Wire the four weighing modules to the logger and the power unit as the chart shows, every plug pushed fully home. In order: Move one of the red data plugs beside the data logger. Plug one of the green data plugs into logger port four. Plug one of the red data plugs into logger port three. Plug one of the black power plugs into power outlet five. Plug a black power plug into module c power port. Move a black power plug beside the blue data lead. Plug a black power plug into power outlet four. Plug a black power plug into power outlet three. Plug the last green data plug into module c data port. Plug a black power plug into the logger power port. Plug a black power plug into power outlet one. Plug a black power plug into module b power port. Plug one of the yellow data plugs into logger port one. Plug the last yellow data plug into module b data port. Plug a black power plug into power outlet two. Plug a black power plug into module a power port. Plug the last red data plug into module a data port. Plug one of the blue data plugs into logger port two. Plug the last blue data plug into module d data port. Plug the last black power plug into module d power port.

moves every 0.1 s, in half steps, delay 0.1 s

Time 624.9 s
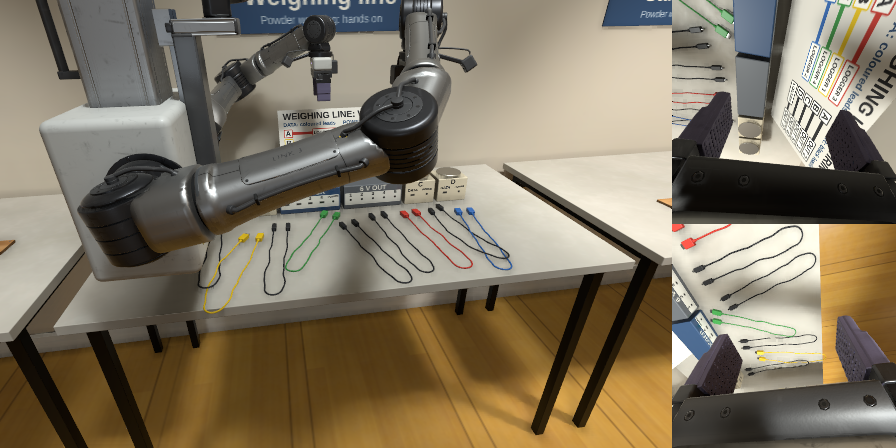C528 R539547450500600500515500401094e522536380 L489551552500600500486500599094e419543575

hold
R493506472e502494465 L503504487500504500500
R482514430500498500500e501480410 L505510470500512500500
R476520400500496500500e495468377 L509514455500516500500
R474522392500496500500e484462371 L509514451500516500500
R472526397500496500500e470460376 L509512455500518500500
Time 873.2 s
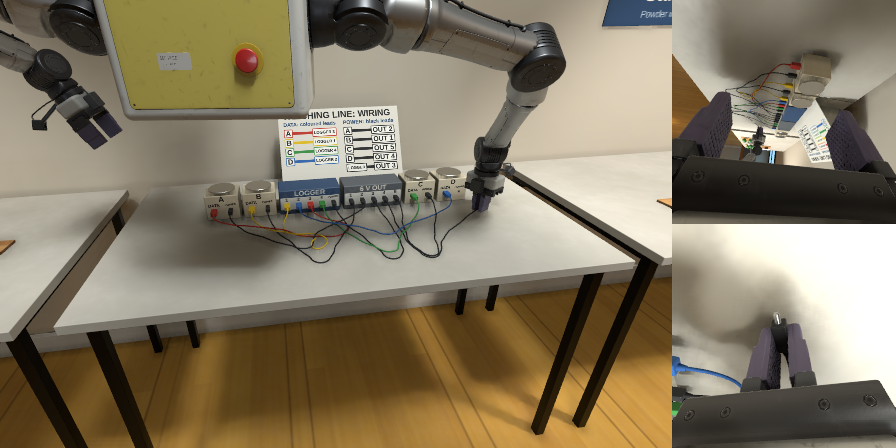C528 R607628511500600500564500424012e599519460 L358563486547588508486499599094e303475427

R496484509500464500500
R493488513500464500500
R490492516500466500500
R489496517500466500500
R490498516500466500500
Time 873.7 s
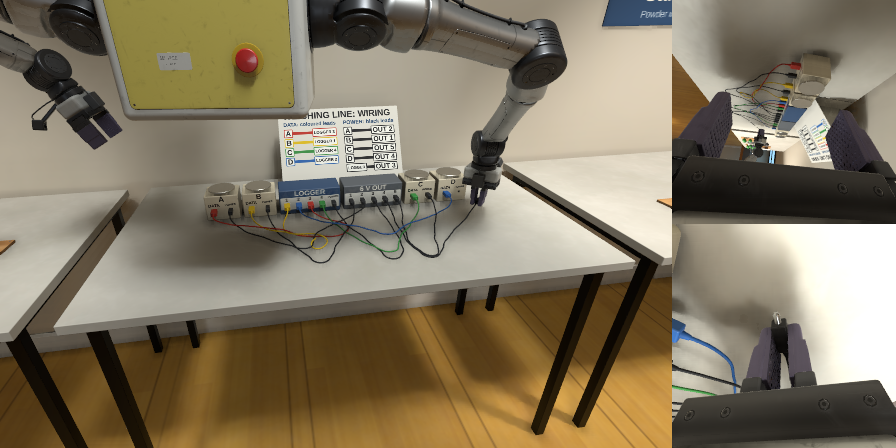C528 R606625515500600500585500448012e599518460 L358563486547588508486499599094e303475427

R493498517500464500500
R494500519500466500500
R495502521500466500500e494504519
R495504521500466500500e492504520
R494504519500464500500e493506517
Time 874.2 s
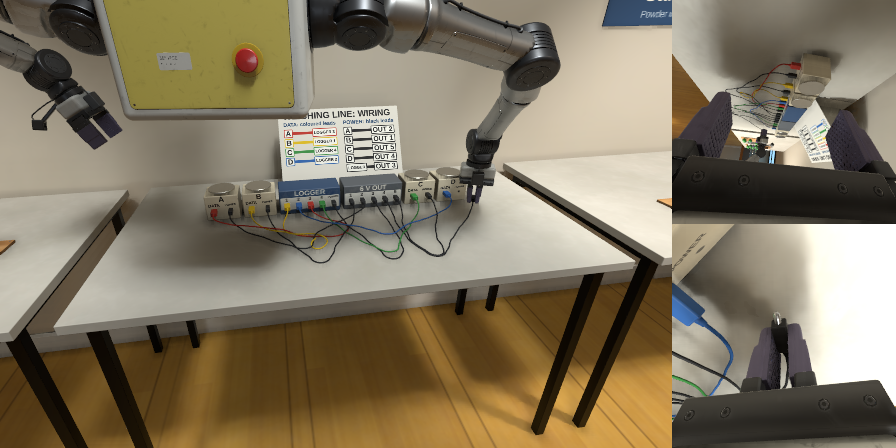C528 R604625519500600500597500478012e598519463 L358563486547588508486499599094e303475427

R496506518500464500500
R496506518500466500500
R498504519500466500500
R498504519500468500500
R496504518500480500500
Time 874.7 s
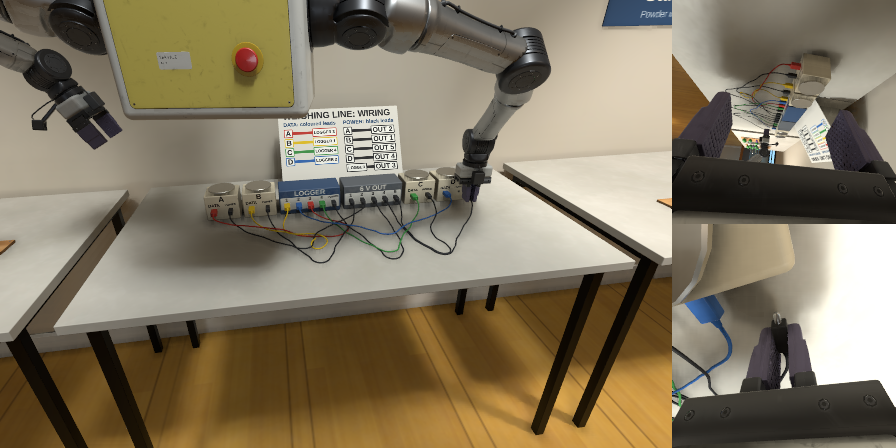C528 R603626525500600500600500510012e596521467 L358563486547588508486499599094e303475427

R497504515
R498502514
R498502514
R499500512
R498500510500498500500
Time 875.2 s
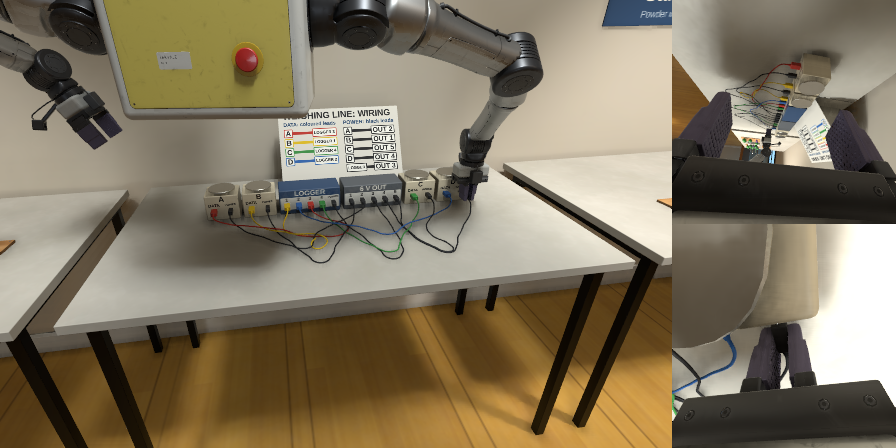C528 R602627529500600500599500515012e594523471 L358563486547588508486499599094e303475427

R498500510
R497502508
R499500507
R500500504
R500500504
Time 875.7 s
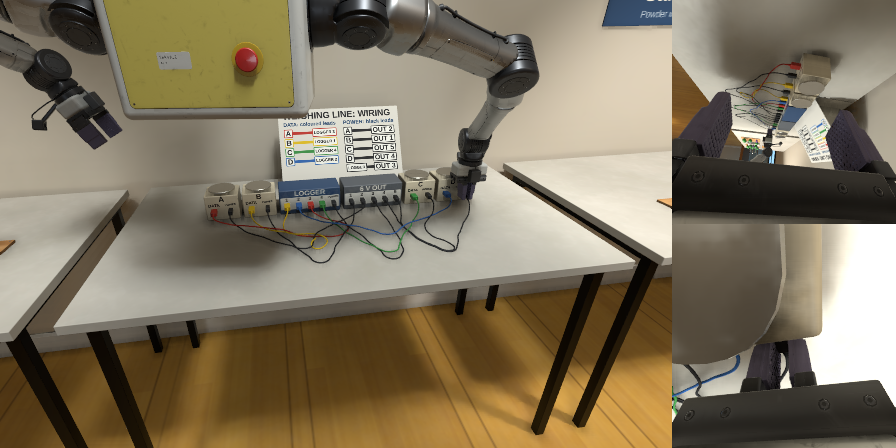C528 R602627531500600500599500516012e594524472 L358563486547588508486499599094e303475427

hold
hold
R500500500
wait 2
R498500505
R498500510
R499500512
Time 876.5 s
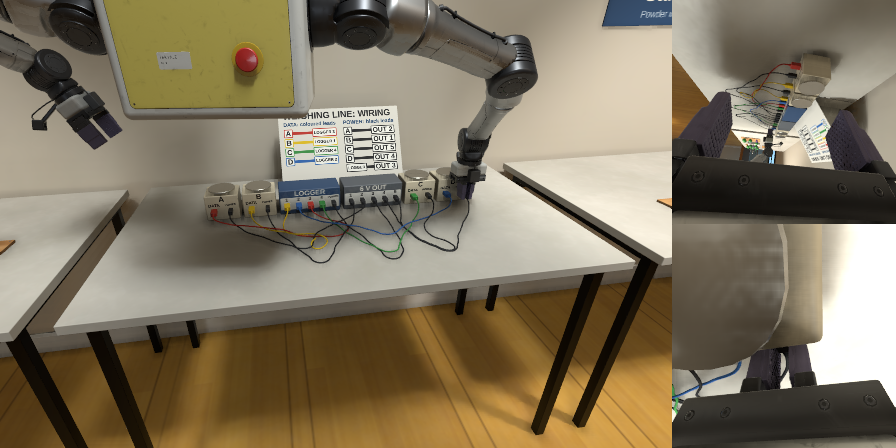C528 R602627532500600500599500516012e593525473 L358563486547588508486499599094e303475427

R500500509
R501500506
R499500507
R500500509
R498500510
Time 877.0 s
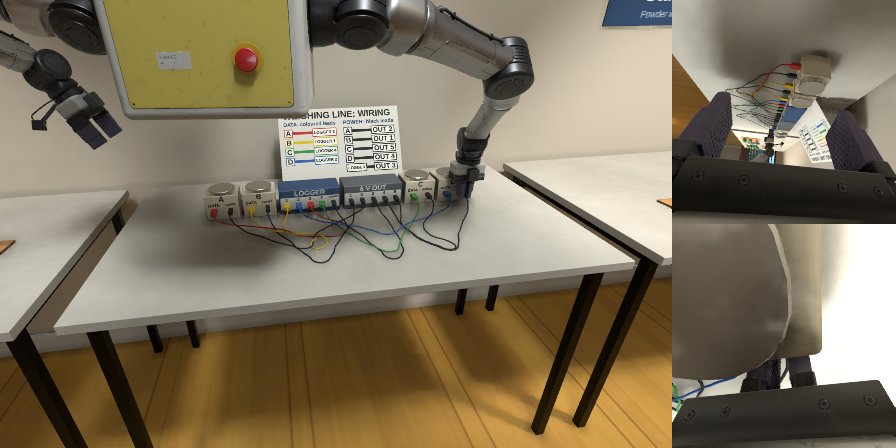C528 R601627533500600499599500516012e592525474 L358563486547588508486499599094e303475427

R500500509
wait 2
R500500509
R497500513503502501500
R497500517
R498498519
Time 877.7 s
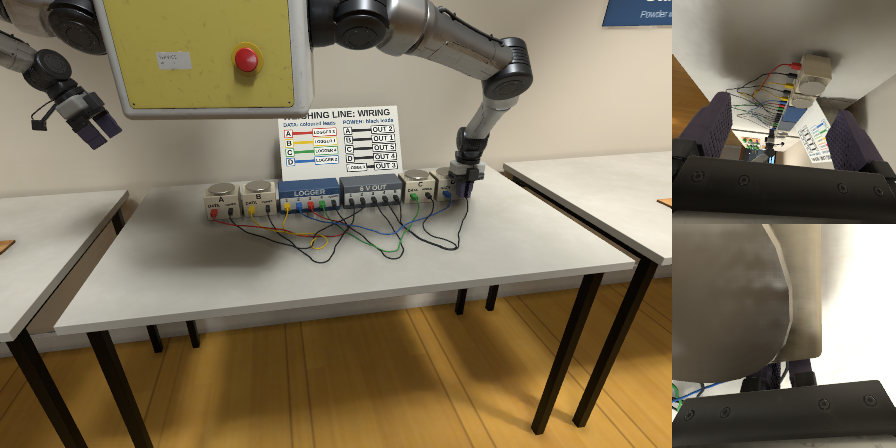C528 R601627534500600499599500516012e592526475 L358563486547588507486499599094e303475427

R497498521
R497498524504500500500
R496498522
R496498522
hold
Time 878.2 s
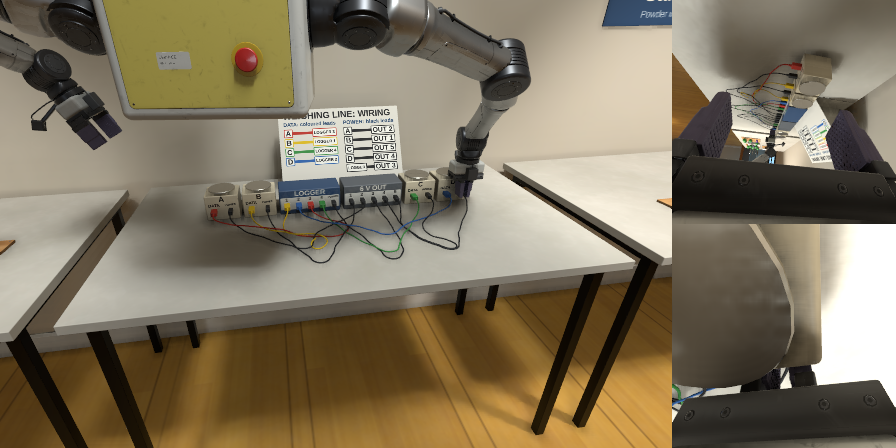C528 R601627535499600500599501516012e591526476 L358563486547588507486499599094e303475427

hold
R497498520
R498498514
R498500510
R498500505502500499500
R498500501
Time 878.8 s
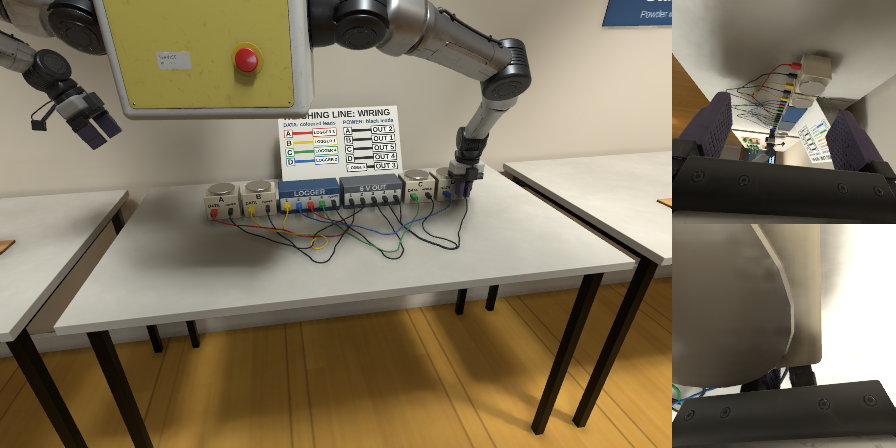C528 R601627535500600500599500516012e591526476 L358563486547588508486499599094e303475427

R498500496500500500500
hold
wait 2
R500500496498500501514
R500500496498500501510
hold
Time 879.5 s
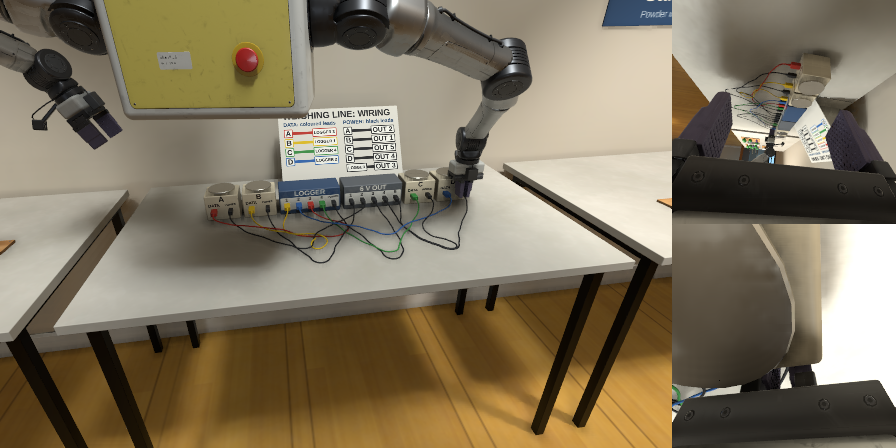C528 R601627535500600500599500516012e592526475 L358563487547588508486499599094e303475427

hold
hold
hold
hold
hold
R499492498
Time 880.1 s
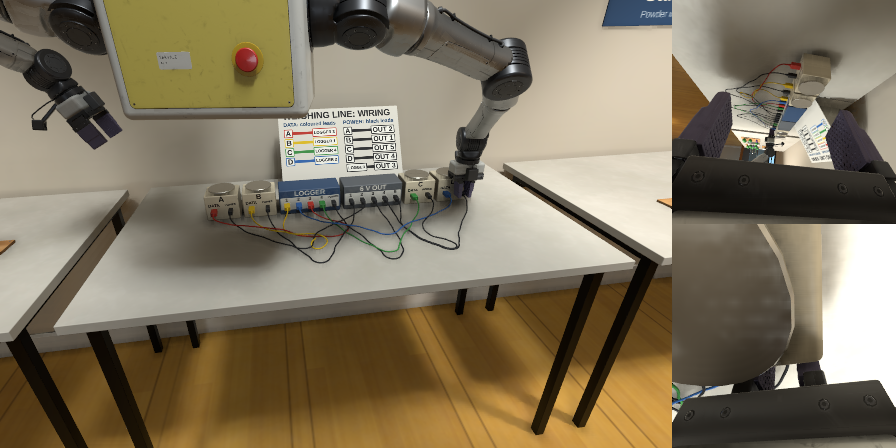C528 R601628535500600500599500516022e592526475 L358563486547588508486499599094e303475427

R501480497
R504466494e516470487
R502454490
R501444475
R499440453
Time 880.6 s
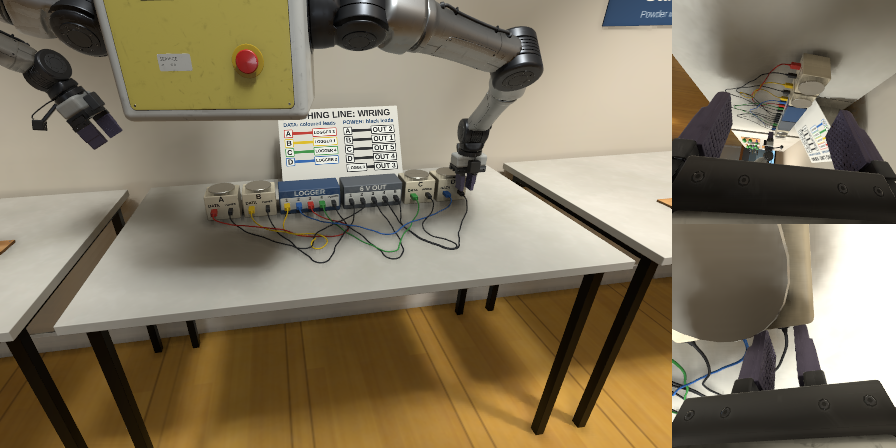C528 R601619533500600500599500516022e595521472 L358563487547588508486499599094e303475427

R499448436
R499456427500500500538
R497460423
R496462421
R496462421
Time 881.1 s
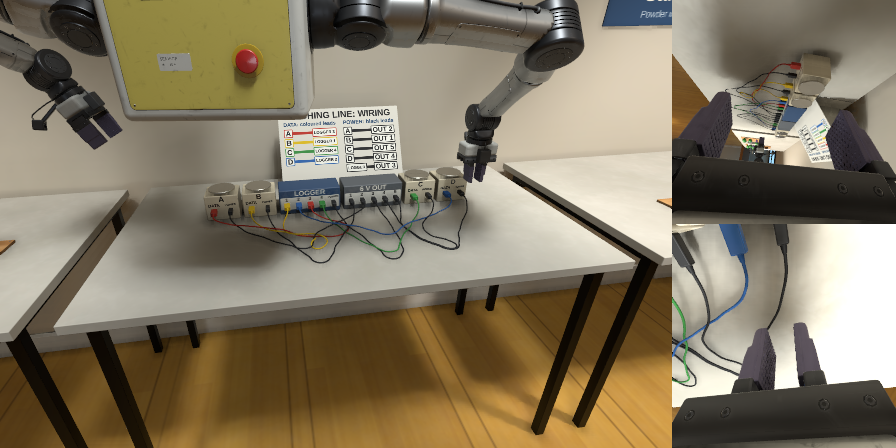C528 R601606515500600500599500516023e602509454 L358563486547588508486499599094e303475427

R495462420
R496464421
R496464421
R496462421
R494462422
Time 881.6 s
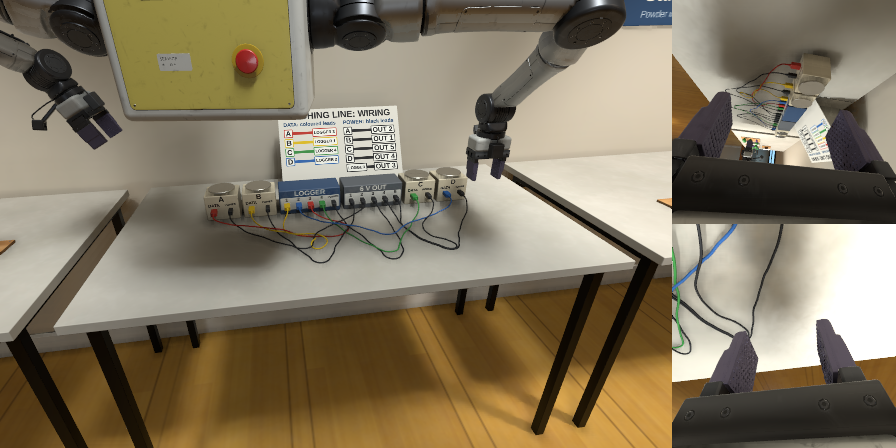C528 R600596494500600500599500516060e604497434 L358563486547588508486499599094e303475427

R495462424
R496464430e485462431
R499470440
R498476452
R498482465
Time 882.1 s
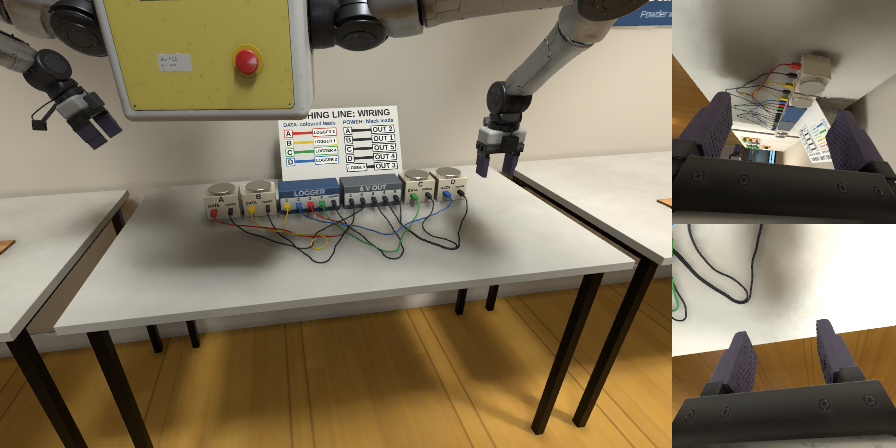C528 R599587476500600500599500516060e601486416 L358563486547588508486499599094e303475427

R498488479
R499494489
hold
hold
hold
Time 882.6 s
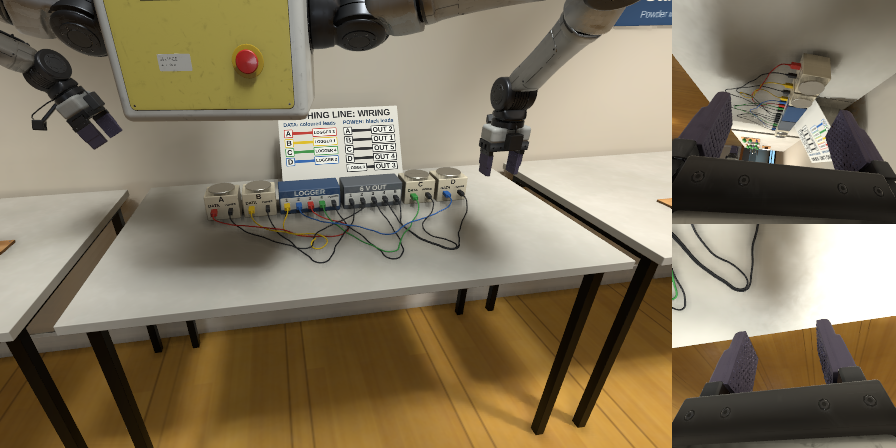C528 R598585472500600500599500516060e599483412 L358563486547588508486499599094e303475427

hold
hold
hold
hold
hold
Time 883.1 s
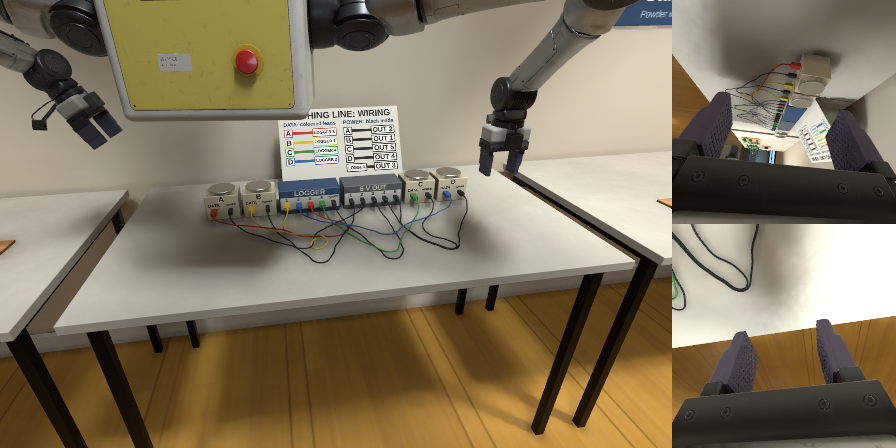C528 R599585472500600500599500516060e599483412 L358563486547588508486499599094e303475427

done
